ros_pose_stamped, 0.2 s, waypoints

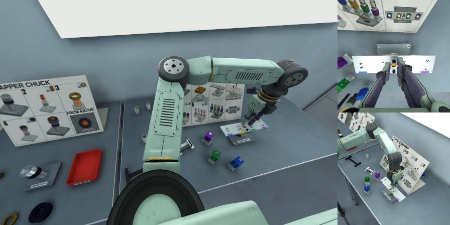R 480 -455 113, 0 0 -100, -1 -100 0, 16. Base. Head -12 48. Camera 233 -17 543, 65 -14 -74, -21 -98 0
pose: {position: {x: 0.4795, y: -0.4547, z: 0.1130}, orientation: {x: 1.000, y: -0.006, z: 0.000, w: 0.000}}
gripper: {position: 0.0160}
base: {forward: 0.0000, left: 0.0000, turn_left: 0.000}
head: {pan: -0.211, tilt: 0.837}

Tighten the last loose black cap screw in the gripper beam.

pose: {position: {x: 0.4827, y: -0.4544, z: 0.1110}, orientation: {x: 0.998, y: 0.068, z: 0.000, w: 0.000}}
base: {forward: 0.0000, left: -0.0001, turn_left: 0.000}
head: {pan: -0.212, tilt: 0.836}
